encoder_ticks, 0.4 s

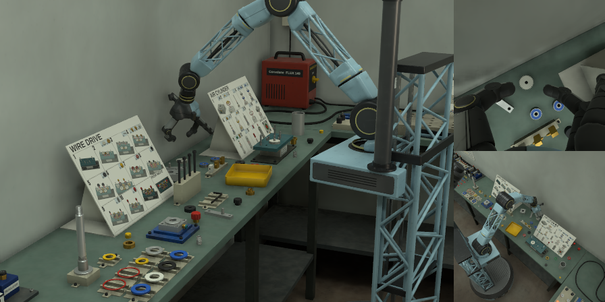R joints -9 36 4 98 -31 33 143, 822 94 103, 32 -18 -93, -30 -95 8, 52, tips 0 -39 161, 30 124 157, 0 36 163, -30 125 157. Torso joints 480. Base. Camera -812 2098 809, 55 -78 -28, -82 -57 -1
1947,2455,2097,3165,1697,2428,3670,52,0,-39,161,30,124,157,0,36,163,-30,125,157,480,0,0,2048

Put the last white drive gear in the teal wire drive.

1920,2499,2060,3179,1680,2366,3703,52,0,-39,161,30,124,158,0,37,163,-30,125,157,480,0,0,2048
